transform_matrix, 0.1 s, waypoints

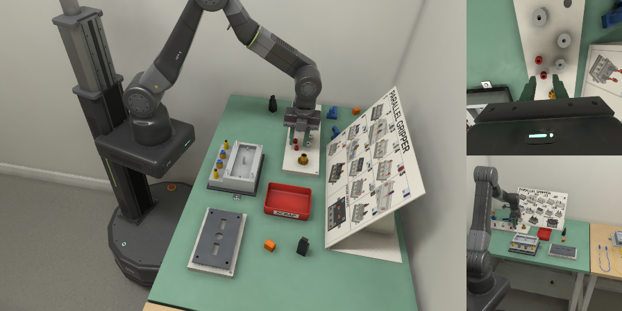R 589 117 53, 0 0 -100, 97 25 0, 33. Base. Camera 773 -735 774, -33 65 -68, 89 45 -1
matrix: -0.250 0.968 0.002 0.589 0.968 0.250 -0.004 0.117 -0.004 0.001 -1.000 0.053; gripper: 0.033
base: 0.000 0.000 0.000

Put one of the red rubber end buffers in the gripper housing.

matrix: -0.234 0.972 0.002 0.588 0.972 0.234 -0.001 0.113 -0.002 0.002 -1.000 0.033
